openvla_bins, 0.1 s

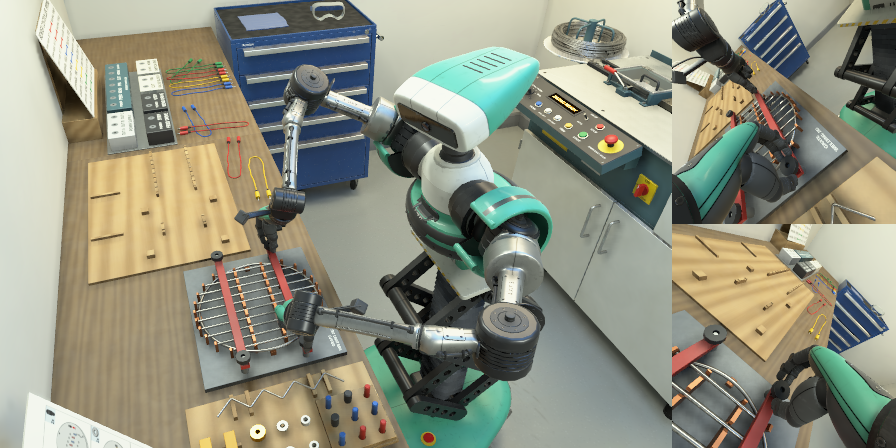R -167 48 1379, -2 79 62, -45 -56 70, 25, tips 14 27 124, 23 67 125, 6 66 125, -10 42 56, -22 42 51. L -64 237 1143, -2 78 63, 21 62 -76, 26, tips 15 -26 125, 24 -67 125, 6 -66 126, -10 -43 56, -22 -42 51. Base. Camera 965, 1 -78 -63

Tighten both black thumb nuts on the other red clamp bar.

128 128 128 129 97 104 80 128 126 128 128 130 128 128 131 128 128 127 129 128 128 128 128 128 128 128 97 103 82 128 130 128 128 126 128 128 126 128 128 128 128 128 128 128 128 128 128
